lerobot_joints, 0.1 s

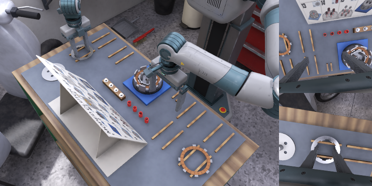R joints 74 54 -83 102 -101 86 -42, 592 -337 31, 0 0 -100, -100 0 0, 53. L joints 81 40 -81 117 85 -96 76, 532 172 119, 0 0 -100, 0 -100 0, 128. Torso joints 730. Camera 976 531 909, -39 -45 -81, -75 66 -1
{"right_j1.pos": 74.0, "right_j2.pos": 53.8, "right_j3.pos": -83.3, "right_j4.pos": 102.2, "right_j5.pos": -100.8, "right_j6.pos": 85.6, "right_j7.pos": -41.9, "right_grip.pos": 41, "left_j1.pos": 81.3, "left_j2.pos": 40.1, "left_j3.pos": -81.2, "left_j4.pos": 116.9, "left_j5.pos": 85.4, "left_j6.pos": -95.7, "left_j7.pos": 76.4, "left_grip.pos": 100, "t1.pos": 730.3}

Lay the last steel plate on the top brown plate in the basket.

{"right_j1.pos": 74.0, "right_j2.pos": 53.8, "right_j3.pos": -83.3, "right_j4.pos": 102.2, "right_j5.pos": -100.8, "right_j6.pos": 85.8, "right_j7.pos": -41.8, "right_grip.pos": 44, "left_j1.pos": 81.2, "left_j2.pos": 48.8, "left_j3.pos": -81.4, "left_j4.pos": 113.0, "left_j5.pos": 85.2, "left_j6.pos": -94.0, "left_j7.pos": 63.8, "left_grip.pos": 100, "t1.pos": 729.7}
